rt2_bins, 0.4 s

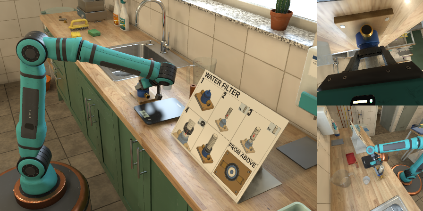R 607 -137 62, -7 82 -57, -100 -8 0, 58. Base. Camera -83 -1381 771, 46 73 -50, 85 -53 0

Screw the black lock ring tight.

0 129 129 129 128 128 88 143 128 128 128
